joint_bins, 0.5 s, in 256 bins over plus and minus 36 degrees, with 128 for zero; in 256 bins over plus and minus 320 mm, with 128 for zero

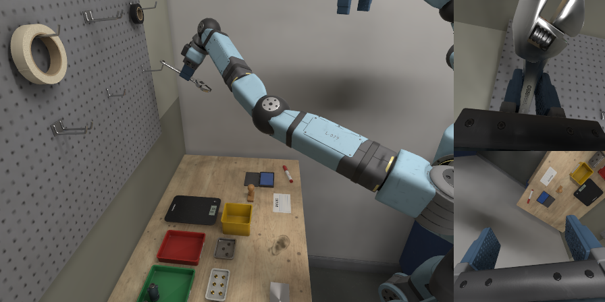R joints 136 6 -89 61 130 -115 64, 512 5 785, 0 0 -100, 0 100 0, 94. L joints 102 19 -65 33 -136 95 -131, 869 418 588, 38 38 -84, -71 71 0, 22. Torso joints 459. Camera -75 914 892, 70 -49 -51, -59 -81 -4

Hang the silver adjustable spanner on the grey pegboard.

128 128 128 128 128 128 128 255 125 129 127 127 128 124 128 0 128
